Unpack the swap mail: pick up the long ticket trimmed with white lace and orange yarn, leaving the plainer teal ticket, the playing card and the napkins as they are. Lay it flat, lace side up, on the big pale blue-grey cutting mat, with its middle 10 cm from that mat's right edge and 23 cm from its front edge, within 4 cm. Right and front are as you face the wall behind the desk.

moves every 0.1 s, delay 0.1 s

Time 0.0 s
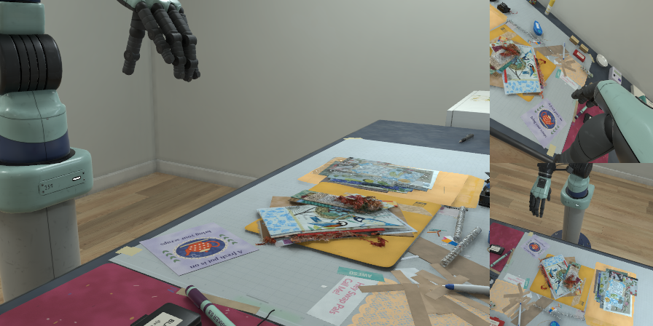C515 R468509418500600500584500446096t515488623i521606624m504606625r487607622l472604602e384417494

hold
Rm500498500
Ri498500500m500481499r500489501l500498501
Ri496500500m500456485r500458494l502476507
Ri495500500m502446462r502437467l506446496
Rm502461457r503452448l507440467
Ri498500500m502485471l504464455
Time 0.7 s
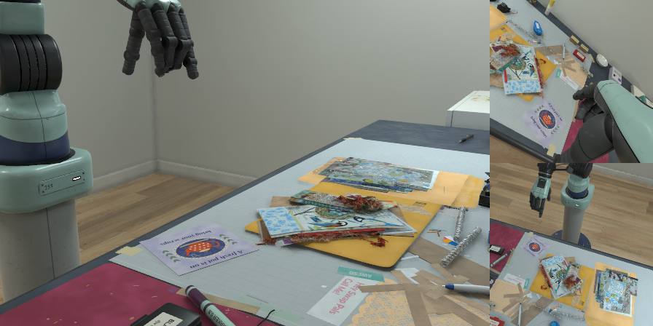C515 R468509418500600500584500446079t515488623i517606624m504559607r488560612l475574609e384417494

Rm501496488l501491467
Rm500499494l500501486
Rm500500496r500500495l501500495
Rl501501497
hold
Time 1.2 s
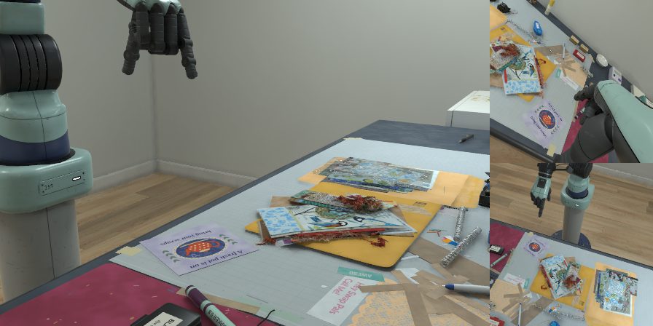C515 R468509418500600500584500446072t515488623i515606624m506543575r490540568l479538561e384417494

hold
Re496500497
hold
hold
Re495500495
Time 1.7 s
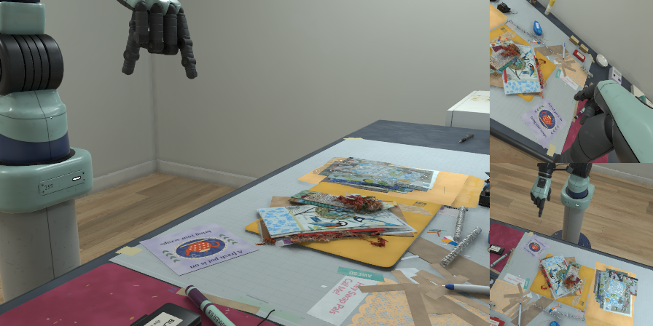C515 R468509418500600500584500447072t515488623i515606624m506544575r490540566l479539560e383417493

hold
hold
Re495500495
hold
Re494500494
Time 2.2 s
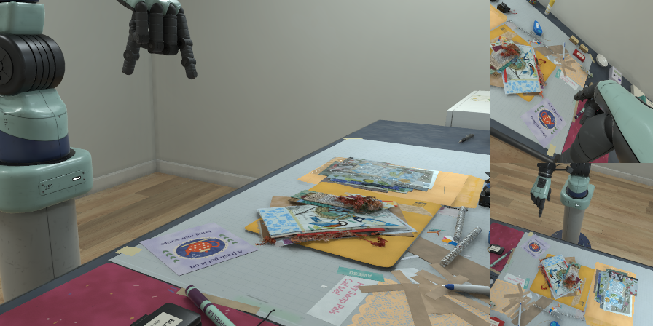C515 R468509418500600500584500446072t515488623i515606624m506544575r490540566l479539560e382417492

hold
Re493500493
hold
Re492501491
hold
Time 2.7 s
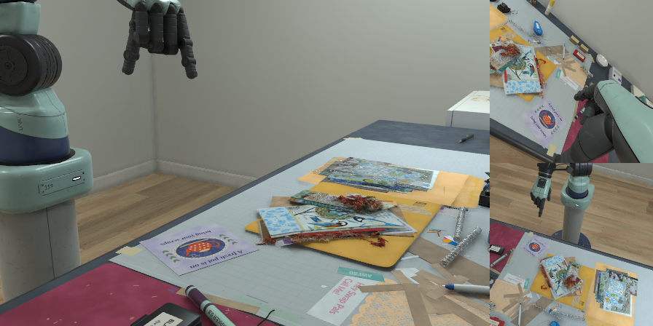C515 R468509418500600500584500446072t515488623i515606624m506544575r490540566l479539560e379417490

Re490501489
Re489502488
Re487502486
Re486503485
Re485503483
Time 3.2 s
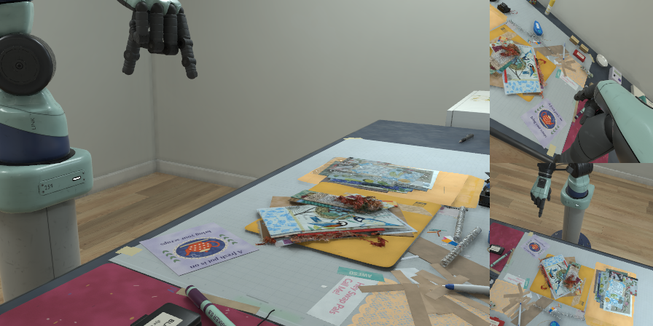C515 R468509418500600500584500446072t515488623i515606624m506544575r490540566l479539560e375418485

Re484504481
Re483505480
Re483506478
Re482507477
Re482508476
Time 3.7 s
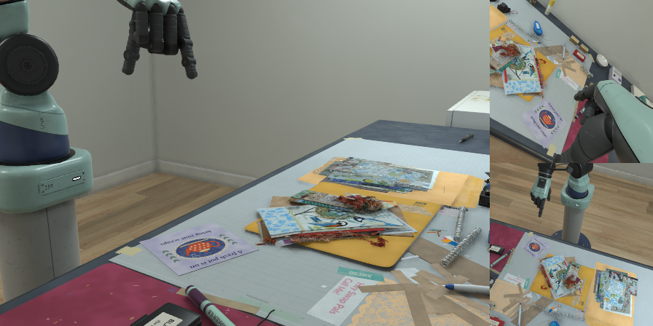C515 R468509418500600500584500446072t515488623i515606624m506544575r490540566l479539560e368420477

Re482509474
Re481510473
Re481512471
Re481513470
Re481515469
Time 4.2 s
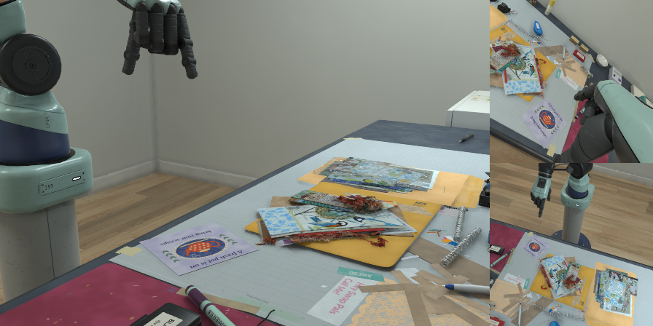C515 R468509418500600500584500446072t515488623i515606624m506544575r490540566l479539560e362423469

R501501500500501500500t500505501i500495501e484514471
R506505504501505497500t500512502i500489502e496505487
R512510508501510494500t500514501i500486500e512493509
R518515513502515490500t500511498i500487494
R521518515502518488500t500509492i500488487
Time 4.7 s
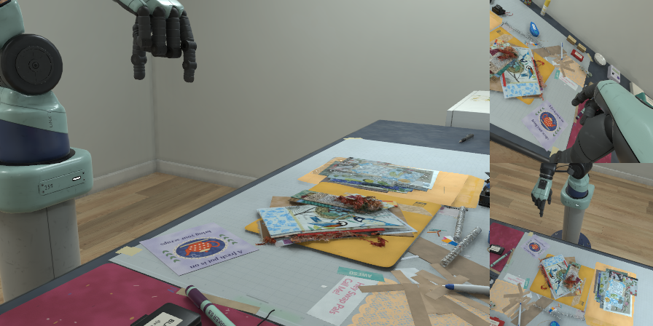C515 R470510419504600501581497441051t515501625i515591625m506544575r490540566l479539560e358426461

R523520516502520487500t500512484i500490484
R523520516502520487500t501511491i500498500m500500499
R523520515502520487500t500512497i501491498m500500497r500501498l500500498
R522520514502518488500t500501495i501498495m500500499r500501500l499500500
R522521514503518488500t500504496i501494496m500500499r500500499l500500499
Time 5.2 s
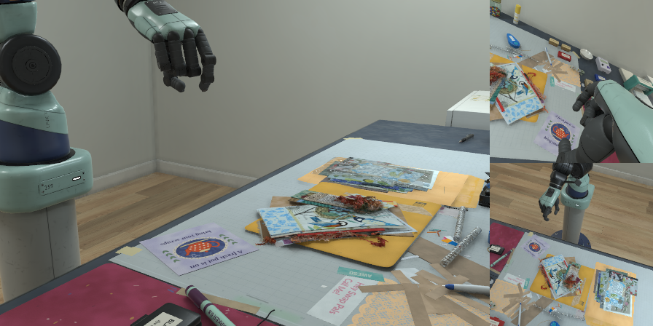C515 R481518426522597499560486421025t516519612i516574611m506544573r490541565l479539559e384417487

R522522516504518488500t501511495i501490498m500500498r500500497l500500498
R524521517503520487500t500497498i500503498m500500501r500500501l501500501
R525520517503521486500m500500502
R526519516502521485500i499508499l500500502
R526519515502521485500
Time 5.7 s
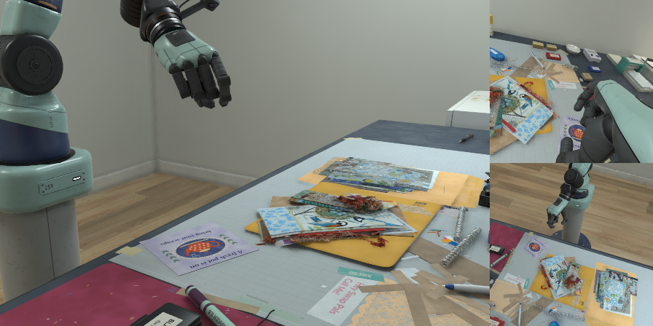C515 R489526431536593496538482409028t516517607i516577607m506544574r490540566l479539559e408421510

R526520515502521486500
R526521515503521486500
R526522515503521486500
R527523515503521486500
R527523515502521486500
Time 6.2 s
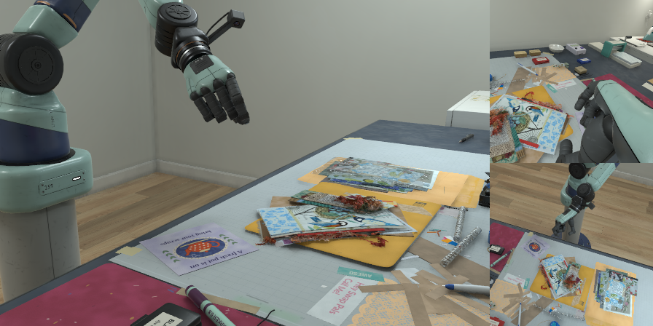C515 R500533436551585487507481402030t516516607i516578608m506544574r490541566l479539560e429441537

R527522514502520487500
R528522514502520487500
R528522513503520487500
R529523513503521486500
R529523512503521486500
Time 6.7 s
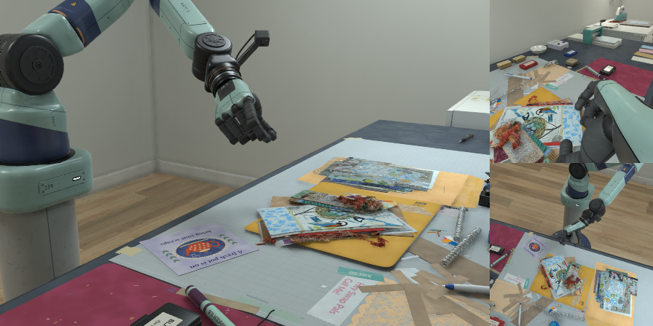C515 R512541441560575474477485404030t516516607i516578608m506544574r490541566l479539560e439460551

R529523512503521487500
R529523511503520487500
R528521509503519487500
R526520508502518488500
R521515506502514491500
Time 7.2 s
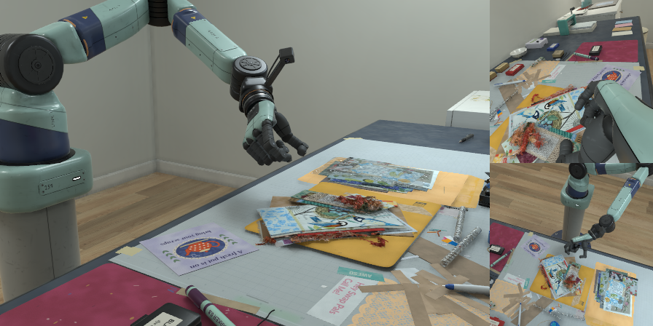C515 R524550445564564457447497415030t516516607i516578608m506544574r490541566l479539560e448480556

R513510504
hold
hold
hold
hold
R509500494503500504500
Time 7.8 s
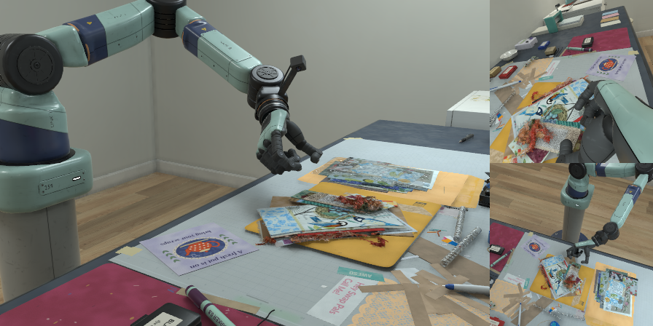C515 R527553446563562453441500419030t516516607i516578608m506544574r490541566l479539560e450484556

R518501489506499509500
R529502482509499513500
R534503479511498516500
R537506477512498517500
R536509478513498518500
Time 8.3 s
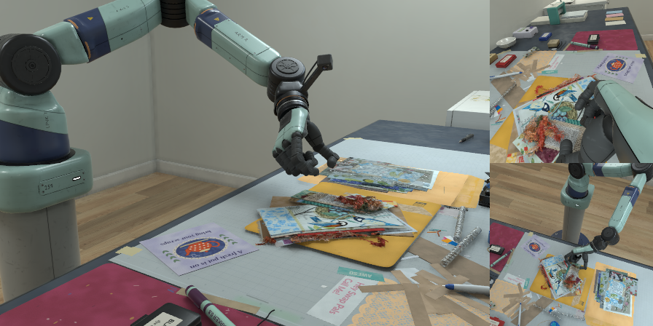C515 R535554441555574460442499419030t516516607i516578608m506544574r490541566l479539560e457478545

R531514480512498517500
R525518484511498514500
R517521489507498510500
R511522493504499505500
R506520496
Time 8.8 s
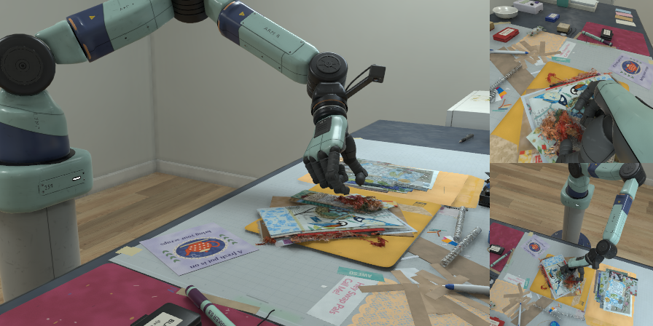C515 R546562434539588473444500417030t516516607i516578608m506544574r490541566l479539560e469476523

R503516498
R501510500
R500505500
hold
hold
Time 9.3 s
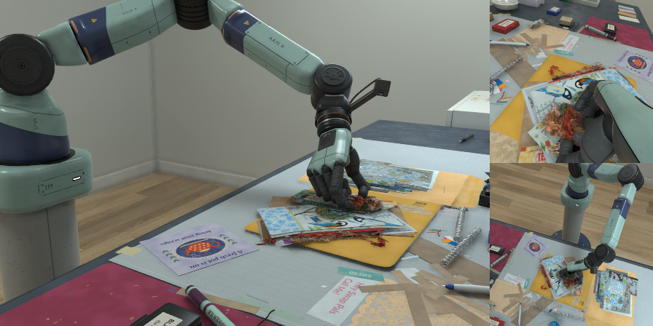C515 R546566434539588473444500417030t516516607i516578608m506544574r490541566l479539560e471479522

hold
Rt501505499i501495500
hold
Rt501505500i501495500
Rt499500500i500499500
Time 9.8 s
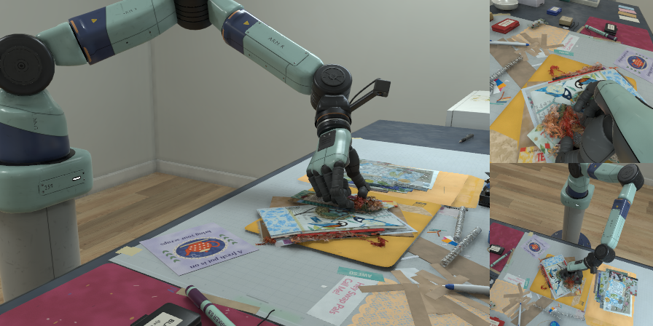C515 R546566434539588473444500417025t517519606i517574608m506544574r490541566l479539560e471479522

Rt499502500i500497499m500500499r500500499l500500499
Rt500503499i500496498m500500497r500500497l501500497
Rt501504499
Rt501505499i501495499m500500497r500500497l501500497
R500498500m500500497r500500497
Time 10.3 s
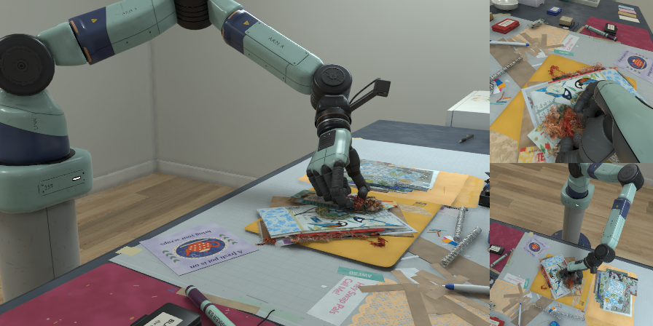C515 R546566434539588473444500417025t517519607i516574607m506544571r490540563l479539557e471479522

R500493500t500506499i501494499m500500497l500500498
R500487500m500500497r500500497l500500498
R500480500
R500477500t500506498m500500497r500500497l500501498
R501476500t500505498i501495498m500500497l500501498
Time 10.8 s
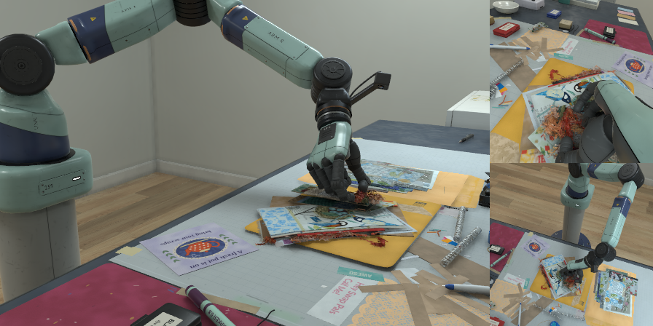C515 R546561434539588473444500417025t517519607i517574608m506544566r491540559l479540554e469475522

R501481500t500503499i500497499r499501498
Rm500501500r499502500l500501500
R500494500m500500502r500501501l500500501
Rr500500502l500500502
Rm500500502
